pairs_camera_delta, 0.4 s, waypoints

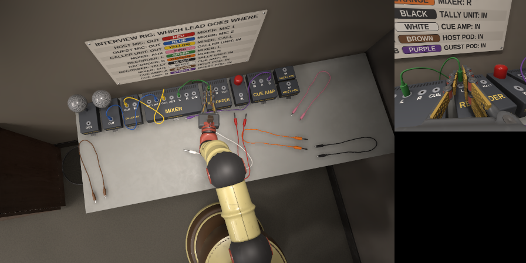R 53 -188 1272, 1 -96 28, 100 1 -1, 12. Base. Camera 1294, -1 -21 -98

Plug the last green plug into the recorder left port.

position x=+1 y=+5 z=+12 rotation rx=-0.3 ry=+0.0 rz=+0.0 grip=-12 | base forward=+0 left=+0 turn_left=+0.0
